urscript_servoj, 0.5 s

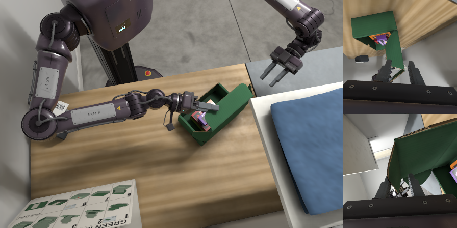R joints 79 54 -102 119 12 -27 -3, 573 -8 236, 76 62 -17, -24 2 -97, 37. L joints 96 36 -115 40 -58 80 6, 638 244 203, 0 -88 -48, 95 -14 26, 37. Torso joints 753. Base. Camera 681 -333 1054, -23 24 -94, 71 71 1
servoj([1.3872, 0.9360, -1.7790, 2.0853, 0.2068, -0.4665, -0.0514]) # right
rq_move(169) # right
servoj([1.6791, 0.6354, -2.0082, 0.6916, -1.0196, 1.4026, 0.0970]) # left
rq_move(170) # left
set_torso([0.753])
set_base([0.000, 0.000, 0.0000])

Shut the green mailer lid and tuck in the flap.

servoj([1.5377, 1.2288, -1.6322, 2.1772, -0.3263, -0.1152, 0.4778]) # right
servoj([1.6790, 0.6289, -2.0171, 0.6811, -1.0119, 1.4120, 0.1017]) # left
set_base([0.000, 0.000, -0.0007])
